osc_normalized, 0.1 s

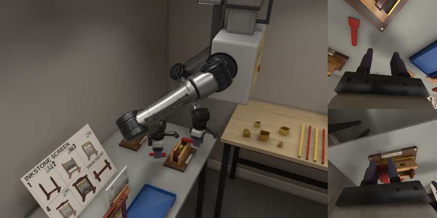R 136 43 122, 1 1 -100, 10 99 1, 27. L 314 182 104, 0 0 -100, -44 90 0, 46. Base. Camera -161 1259 1114, 32 -78 -53, -93 -38 0

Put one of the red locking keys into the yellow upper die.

[-0.099, 0.003, -0.082, -0.001, 0.000, 0.029, 0.99, 0.011, -0.004, -0.021, 0.000, -0.002, -0.039, 0.02, 0.000, 0.000, 0.000]
